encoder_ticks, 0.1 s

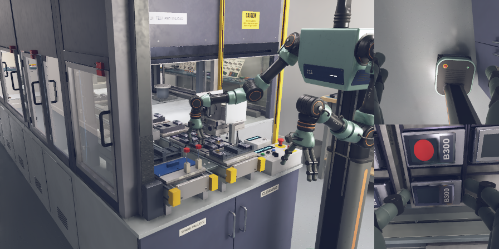R joints 24 28 58 26 -85 -120, 512 -482 183, 0 0 -100, -27 96 0, 69, tips 0 -44 145, 12 43 146, -12 43 146. L joints 2 -3 120 -3 -114 89, 427 230 310, 13 1 -99, 2 -100 0, 126, tips 0 75 145, 12 -74 147, -12 -74 147. Torso joints 931. Base. Camera 1206 1063 798, -37 -88 -29, -92 39 0
2319,2369,2704,2340,1085,680,69,0,-44,145,12,43,146,-12,43,146,2070,2020,3414,2013,747,3065,126,0,75,145,12,-74,147,-12,-74,147,931,0,0,2048

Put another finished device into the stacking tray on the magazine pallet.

2319,2369,2704,2340,1085,680,60,0,-39,145,12,38,146,-12,38,146,2070,2020,3414,2013,747,3065,126,0,75,145,12,-74,147,-12,-74,147,931,0,0,2048
